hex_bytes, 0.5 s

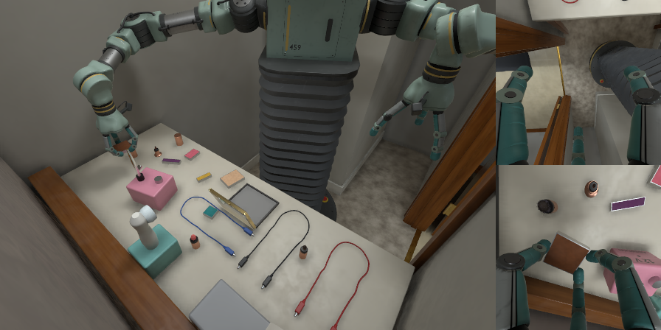R -447 538 671, -1 100 0, 67 1 -74, 48, tips 0 -55 148, 18 11 147, -17 10 146. L 394 392 515, 0 100 0, -97 0 22, 142, tips 0 82 147, 71 -41 147, -71 -41 147. Base. Camera 652, -2 68 73, 100 3 0

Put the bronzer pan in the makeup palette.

BCDB317DB7F47FF7D3C318008008008008008008008008008007FC801800800800000800800800800800800800800800800800800
